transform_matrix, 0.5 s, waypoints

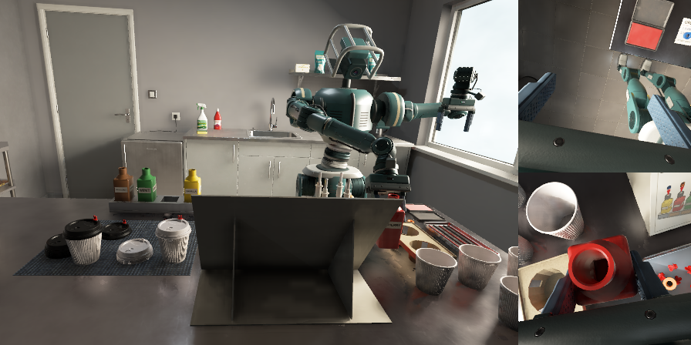R 714 -69 135, 57 -5 -82, -9 -100 0, 56. L 279 381 342, 0 0 -100, 0 -100 0, 110. Base. Camera 1460 -499 467, -96 8 -27, 7 100 5
right matrix: 0.816 -0.093 0.571 0.714 -0.076 -0.996 -0.054 -0.069 0.573 0.000 -0.820 0.135; gripper: 0.056
left matrix: 1.000 0.002 0.001 0.279 0.002 -1.000 0.000 0.381 0.001 0.000 -1.000 0.342; gripper: 0.110
base: 0.000 0.000 0.000

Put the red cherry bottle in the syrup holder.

right matrix: 0.816 -0.076 0.573 0.646 -0.062 -0.997 -0.043 -0.205 0.575 0.000 -0.818 0.251; gripper: 0.046
left matrix: 1.000 0.001 0.001 0.279 0.001 -1.000 0.000 0.381 0.001 0.000 -1.000 0.343
